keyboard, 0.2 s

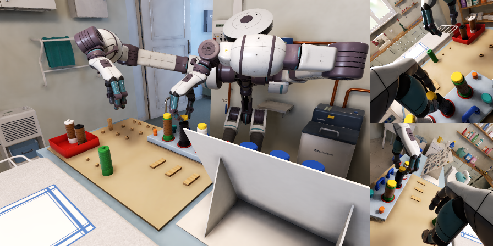R -271 256 842, 0 100 0, 63 0 -77, 54, tips 22 21 153, 30 95 154, 6 95 154. L -13 311 829, 0 100 0, 80 0 60, 22, tips 22 -37 153, 30 -78 154, 6 -80 154. Base. Camera 479, -1 38 92, 100 2 0

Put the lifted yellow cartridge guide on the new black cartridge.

L> f1 w1 x15
